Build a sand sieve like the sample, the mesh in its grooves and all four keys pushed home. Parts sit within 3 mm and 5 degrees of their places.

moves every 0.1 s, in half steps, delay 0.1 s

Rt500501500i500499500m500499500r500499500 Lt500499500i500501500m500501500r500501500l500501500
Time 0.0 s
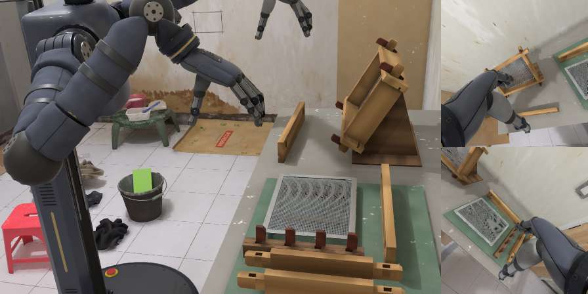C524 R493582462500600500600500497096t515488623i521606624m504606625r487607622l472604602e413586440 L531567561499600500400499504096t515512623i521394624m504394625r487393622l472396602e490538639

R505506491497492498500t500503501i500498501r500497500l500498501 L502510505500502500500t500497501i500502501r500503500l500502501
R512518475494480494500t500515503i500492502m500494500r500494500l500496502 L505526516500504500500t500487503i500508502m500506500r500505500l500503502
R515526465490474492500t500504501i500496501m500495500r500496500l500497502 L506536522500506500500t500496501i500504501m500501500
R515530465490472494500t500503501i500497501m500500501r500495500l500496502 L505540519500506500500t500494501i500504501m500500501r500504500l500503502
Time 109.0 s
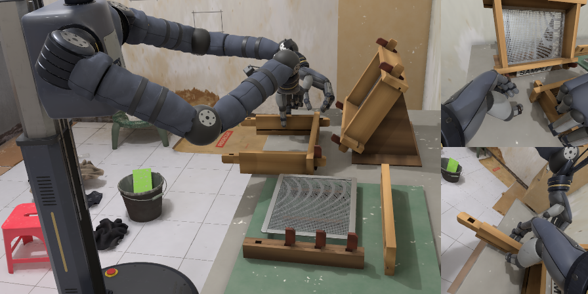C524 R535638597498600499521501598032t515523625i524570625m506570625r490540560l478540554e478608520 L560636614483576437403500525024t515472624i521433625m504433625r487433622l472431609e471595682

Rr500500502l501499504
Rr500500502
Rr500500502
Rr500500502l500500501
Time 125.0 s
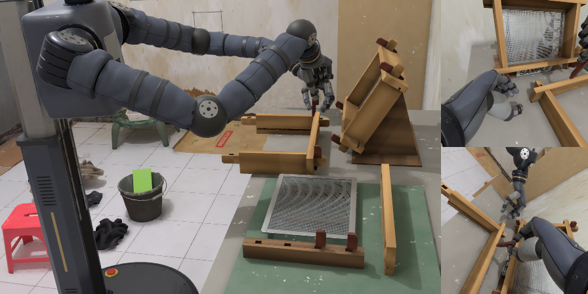C524 R555614576520598498527496596000t517540624i516555625m507545564r490542557l479541552e483598509 L560636614484576437403500525024t515472624i521433625m504433625r487433622l472431609e471595682

R534514567
R529520559e511472550
R517516535e507480524
hold
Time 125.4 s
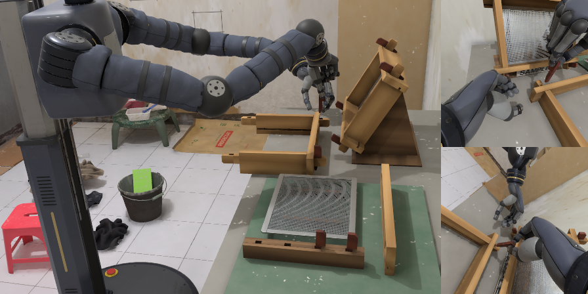C524 R562617590520598498527497596000t517540624i516555625m507545564r490542558l479541552e486592522 L560636614484576437403500525024t515472624i521433625m504433625r487433622l472431609e471595682

Rt500505498
hold
hold
hold
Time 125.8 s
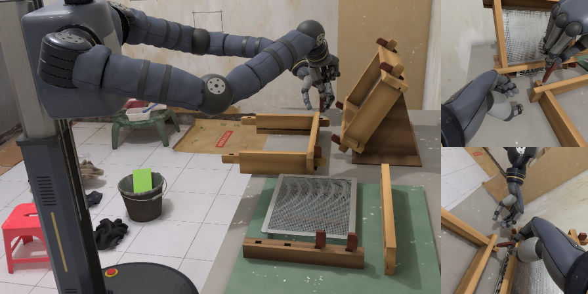C524 R562618590520598498527496596000t516540624i516555625m507545564r490542557l479541552e486591523 L560636614484576437403500525024t515472624i521433625m504433625r487433622l472431609e471595682

R499502502498498499500
R498504503496496500500
R499506506496494500500e503486502
R500508504496494500500
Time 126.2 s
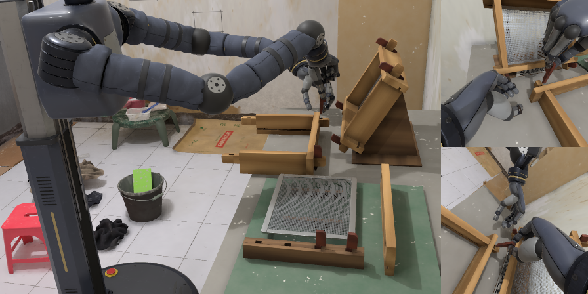C524 R562619591521598497524498597000t516540624i516555625m507545564r490542557l479541552e487590524 L560636614484576437403500525024t515472624i521433625m504433625r487433622l472431609e471595682

R499508502496494500500e504486497
R499508502497494501500e504488500
R502506501496496500500e503486502
R501508503496496500500e503488504
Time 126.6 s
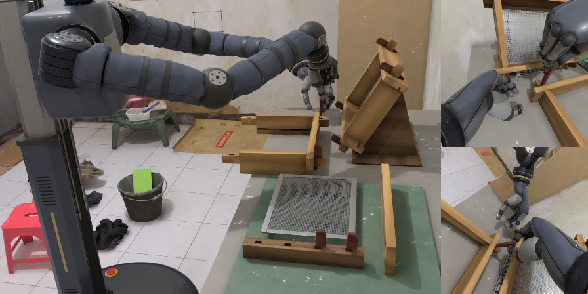C524 R562620591521598494521502598000t516540624i516555625m507545564r490542557l479541552e488587524 L560636614483576437403500525024t515472624i521433625m504433625r487433622l472431609e471595682

hold
hold
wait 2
R498502499
R499504497e502494492
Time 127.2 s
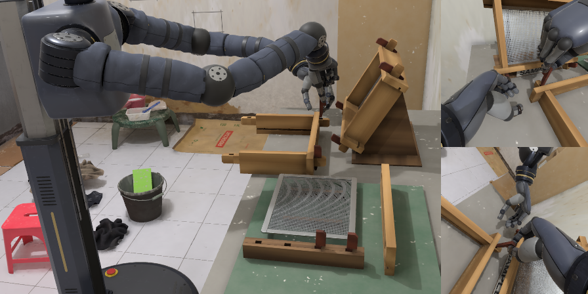C524 R562621591521598493519502598000t516540624i516555625m507545564r490542557l479541552e488586524 L560636614483576437403500525024t515472624i521433625m504433625r487433622l472431609e471595682

R499506497e503492490
Re503494495
hold
hold
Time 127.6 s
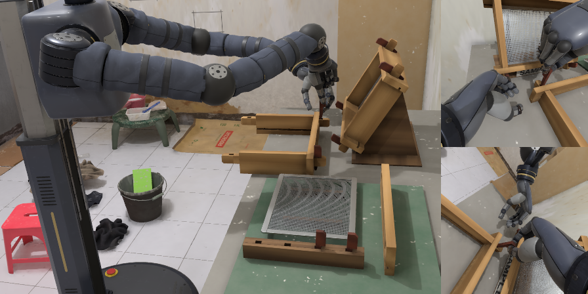C524 R562622591521598493519502598000t516540624i516555625m507545564r490542557l479541552e488585523 L560636614483576437403500525024t515472624i521433625m504433625r487433622l472431609e471595682

R500500500t499505498
hold
R500502500
hold
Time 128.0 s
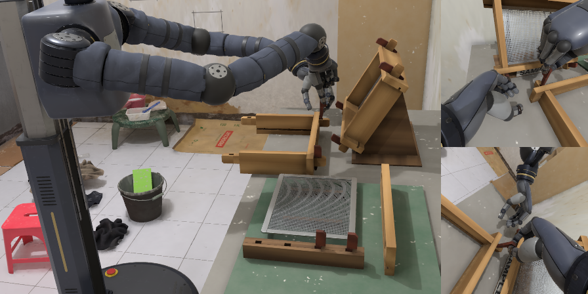C524 R562622591521598493519502598000t515539624i516555625m507545564r490542557l479541552e488585523 L560636614483576437403500525024t515472624i521433625m504433625r487433622l472431609e471595682

R500504500
R500504500
R500504500
R500506500
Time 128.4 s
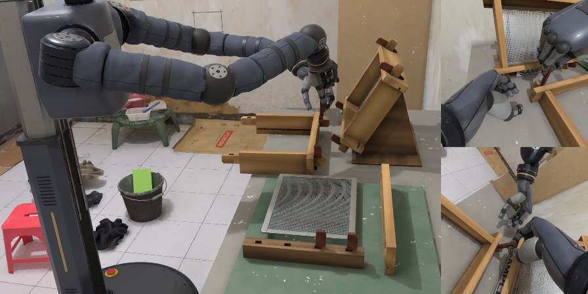C524 R562622591521598494519502598000t515539624i516556625m507545564r490542557l479541552e488585523 L560636614484576437403500525024t515472624i521433625m504433625r487433622l472431609e471595682

hold
Rt502506498
hold
hold
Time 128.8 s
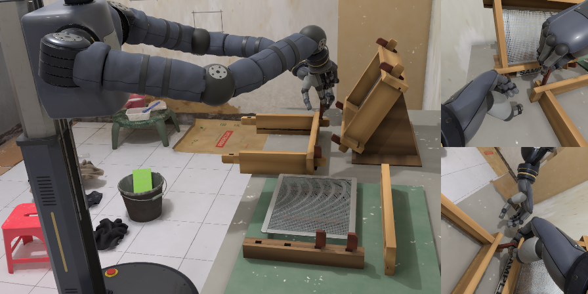C524 R562623591521598493519502598000t514538624i516556625m507545564r490542557l479541552e488586523 L560636614484576437403500525024t515472624i521433625m504433625r487433622l472431609e471595682

R497500501501502498500
R497500501499504497500
R497500501499504497500
R499500502499504497500
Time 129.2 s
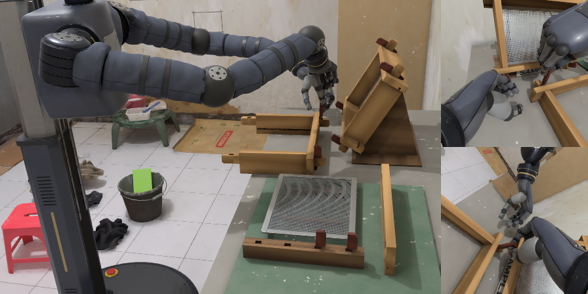C524 R562623591522597493521502598000t515538624i516556625m507545564r490542557l479541552e488586522 L560636614483576437403500525024t515472624i521433625m504433625r487433622l472431609e471595682

R499500502499504497500
R499500502
R499500502500502500500
R499500502500502500500
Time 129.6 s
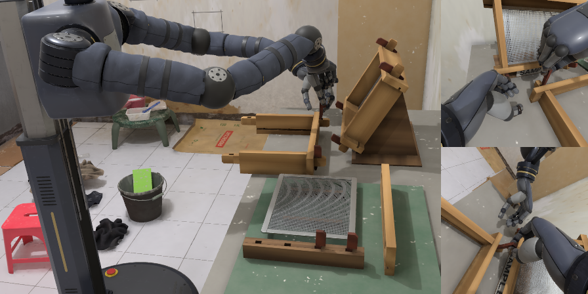C524 R562623591523597492523502597000t515538624i516556625m507545564r490542557l479541552e488587521 L560636614483576437403500525024t515472624i521433625m504433625r487433622l472431609e471595682

hold
hold
hold
R500498500503500499500t503507498i501494498
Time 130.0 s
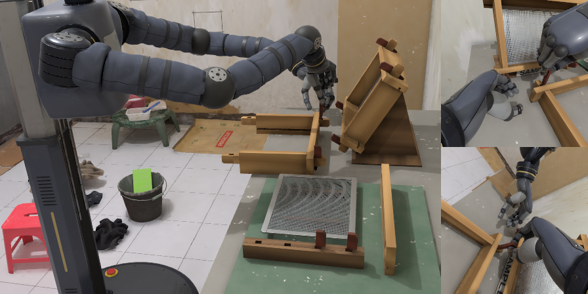C524 R561623592523597492524502597000t515538624i516556625m507545564r490542557l479541552e488587521 L560636614483576437403500525024t515472624i521433625m504433625r487433622l472431609e471595682

hold
R500498500503500499500
R500498500504500497500
hold
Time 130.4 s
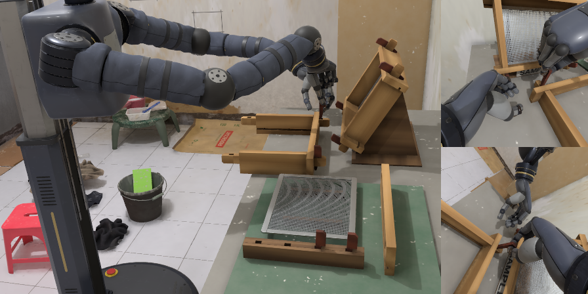C524 R562623592524597494524500597000t516538624i516556625m507545564r490542557l479541552e488587521 L560636614483576437403500525024t515472624i521433625m504433625r487433622l472431609e471595682

R501500498503500499500
R500500500502500501500
hold
hold
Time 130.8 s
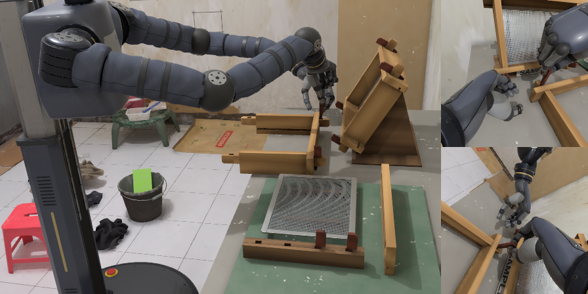C524 R562623592524597495524499597000t516538624i516556625m507545564r490542557l479541552e487588520 L560636614483576437403500525024t515472624i521433625m504433625r487433622l472431609e471595682

R500498500500498500500
R499498497500496500500
R499500497500496500500
R499500497500496500500
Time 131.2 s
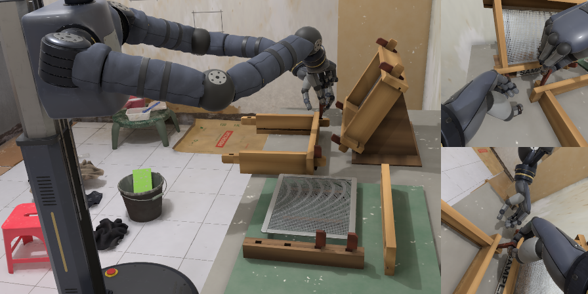C524 R562622592524597496523499597000t516538624i516556625m507545564r490542557l479541552e487588520 L560636614483576437403500525024t515472624i521433625m504433625r487433622l472431609e471595682

R498500499500494500500
hold
R498500499500498500500
hold
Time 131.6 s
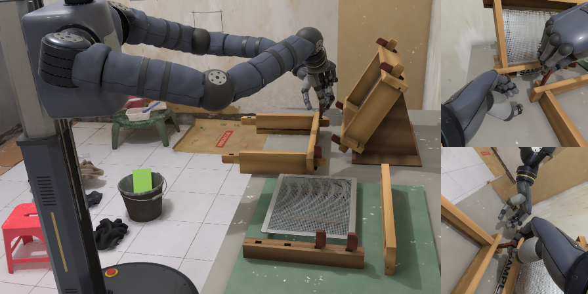C524 R561623592525597496520499598000t516538624i516556625m507545564r490542557l479541552e487588520 L560636614483576437403500525024t515472624i521433625m504433625r487433622l472431609e471595682

hold
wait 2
R501500498
hold
R501500498
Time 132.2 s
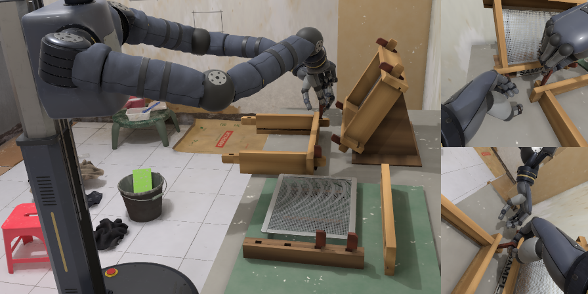C524 R561623591524597496519499598000t516538624i516556625m507545564r490542557l479541552e487588520 L560636614483576437403500525024t515472624i521433625m504433625r487433622l472431609e471595682

Rt501508498
hold
hold
hold
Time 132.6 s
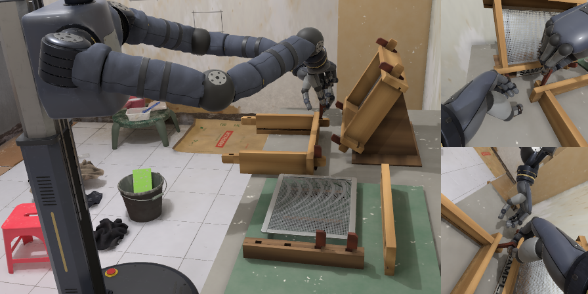C524 R562623591524597496519499598000t516538624i516557625m507545564r490542557l479541552e487588520 L560636614483576437403500525024t515472624i521433625m504433625r487433622l472431609e471595682

R499500502
R499502502
hold
R500502500
hold
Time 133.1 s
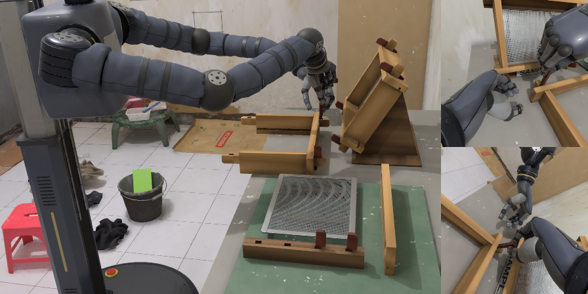C524 R562623591524597496519499598000t516538624i516557625m507545564r490542557l479541552e487588520 L560636614483576437403500525024t515472624i521433625m504433625r487433622l472431609e471595682

R501500498
hold
hold
hold
